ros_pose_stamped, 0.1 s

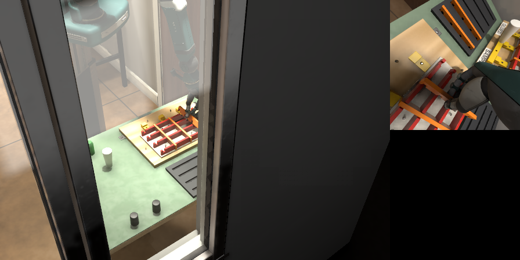R 522 -27 57, -12 -52 -85, 53 69 -50, 4, tips 13 28 126, 22 45 118, 4 49 120. Base. Camera 1104 -1374 1257, -29 69 -66, 92 39 1
pose: {position: {x: 0.5217, y: -0.0274, z: 0.0569}, orientation: {x: 0.282, y: 0.918, z: -0.278, w: 0.019}}
gripper: {position: 0.0038}
thumb: {thumb_x: 0.0133, thumb_y: 0.0282, thumb_z: 0.1259}
index: {index_x: 0.0217, index_y: 0.0454, index_z: 0.1177}
middle: {middle_x: 0.0044, middle_y: 0.0486, middle_z: 0.1196}
base: {forward: 0.0000, left: 0.0000, turn_left: 0.000}

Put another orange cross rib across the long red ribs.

pose: {position: {x: 0.5226, y: -0.0276, z: 0.0547}, orientation: {x: 0.292, y: 0.916, z: -0.274, w: 0.021}}
gripper: {position: 0.0000}
thumb: {thumb_x: 0.0134, thumb_y: 0.0333, thumb_z: 0.1245}
index: {index_x: 0.0212, index_y: 0.0436, index_z: 0.1167}
middle: {middle_x: 0.0045, middle_y: 0.0471, middle_z: 0.1189}
